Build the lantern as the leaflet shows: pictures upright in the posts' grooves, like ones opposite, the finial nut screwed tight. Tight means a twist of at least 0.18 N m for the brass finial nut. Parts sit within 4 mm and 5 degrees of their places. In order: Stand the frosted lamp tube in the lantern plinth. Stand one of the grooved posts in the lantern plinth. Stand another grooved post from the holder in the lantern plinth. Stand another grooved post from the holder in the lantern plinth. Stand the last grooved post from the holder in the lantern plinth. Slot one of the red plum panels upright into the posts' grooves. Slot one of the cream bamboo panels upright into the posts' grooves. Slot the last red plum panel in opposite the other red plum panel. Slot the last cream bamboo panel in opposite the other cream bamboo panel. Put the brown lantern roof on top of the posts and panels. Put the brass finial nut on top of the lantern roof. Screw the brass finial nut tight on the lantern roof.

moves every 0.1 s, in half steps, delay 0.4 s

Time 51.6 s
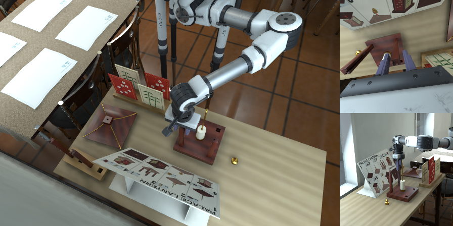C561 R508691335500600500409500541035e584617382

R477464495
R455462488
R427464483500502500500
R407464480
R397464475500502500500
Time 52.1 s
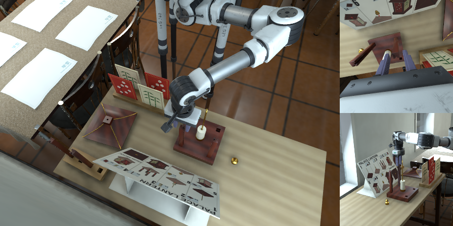C561 R507681335500600500409500541035e583612382

R395464474500502500500
R392472476
R392482476500502500500
R391498477
R391510477498502501500
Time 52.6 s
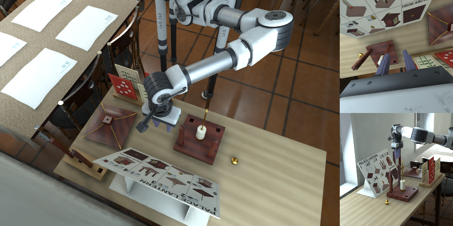C561 R484671329500600500409500542035e565608369

R391518477498502501500
R389520475
R389522478498502501500
R390520480
R392520479498502501500
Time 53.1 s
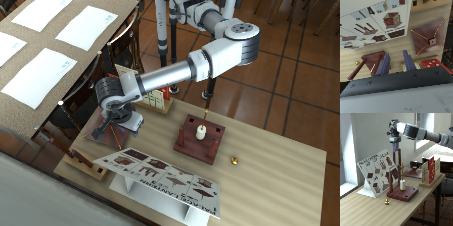C561 R458670324500600500410500543035e539609357

R392522476
R398526477
R405528479498502501500
R428524485
R451520490
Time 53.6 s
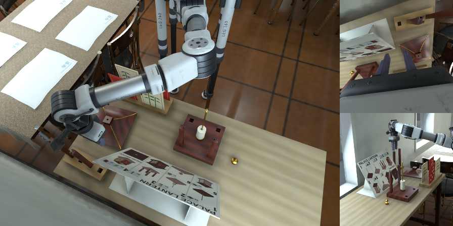C561 R427675318500600501411500545035e510615354

R475514493
R489510495
R498506497
hold
hold
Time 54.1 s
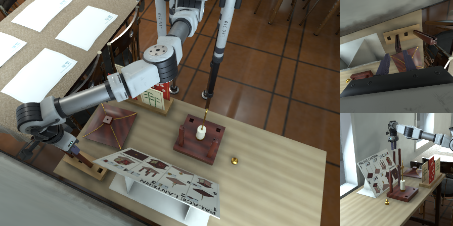C561 R410681315500600500411500546035e490621357

hold
hold
R500522500
R501546502
R501556502
R500548500
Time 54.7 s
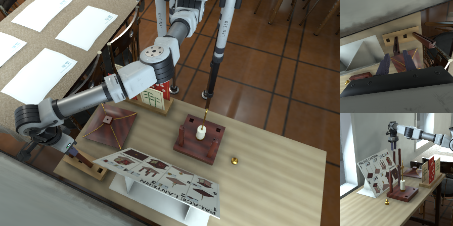C561 R410681314500600500411500546035e490622357

R500532500
R498518501
hold
hold
hold
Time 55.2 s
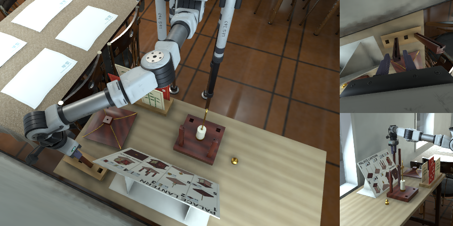C561 R410692314500600500411500546035e490627356

hold
hold
R500500500500500500465
hold
hold
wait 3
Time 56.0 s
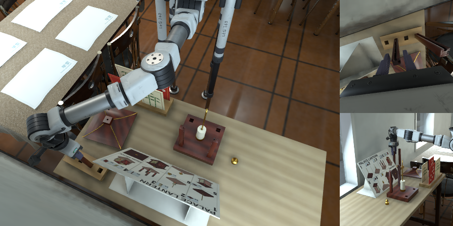C561 R410693315500600500411500546035e490627356

R500490500
R500472500
R503462500500498500500
R507466503500496500500
R520470511500490500500
R545468525502480499500
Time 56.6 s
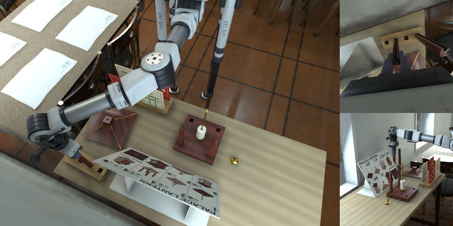C561 R410691315500600500411500546017e490626356

R572462540502470499500
R592458550500464500500
R598458555500460500500
R598462558502458499500e612458506
R599468557503458498500
